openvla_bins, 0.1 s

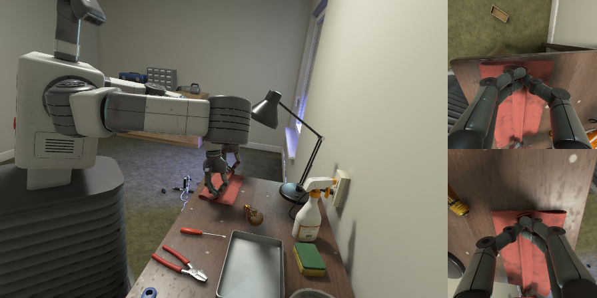R -27 171 958, 7 95 30, -96 -2 28, 0, tips 0 -7 145, 12 4 146, -12 5 147. L 35 97 1175, 7 95 30, 96 2 -28, 0, tips 0 7 143, 12 -3 146, -12 -5 145. Camera 1297, 9 -93 -35

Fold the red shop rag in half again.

129 128 128 128 128 128 0 128 128 128 128 128 128 128 128 128 128 128 128 128 128 128 0 128 128 128 128 128 128 128 128 128
